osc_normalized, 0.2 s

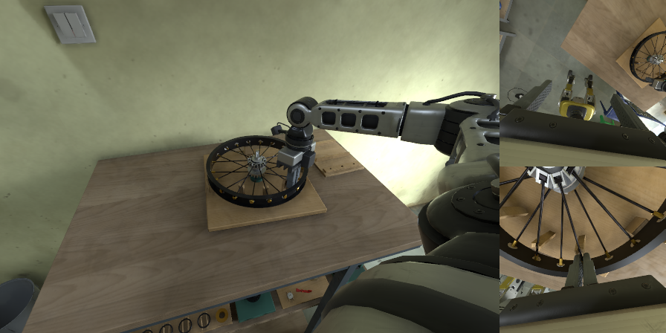R 381 -434 79, -6 8 -100, 15 -98 -8, 4. L 400 48 510, 0 0 -100, 0 -100 0, 110. Base. Head -39 39. Camera 106 -54 508, 60 -49 -63, -63 -77 0

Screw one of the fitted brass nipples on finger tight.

[0.011, -0.014, 0.004, 0.518, 0.060, 0.063, 1.00, 0.000, 0.000, 0.000, 0.000, 0.000, 0.000, -1.00, 0.000, 0.000, 0.000, 0.000, 0.000]
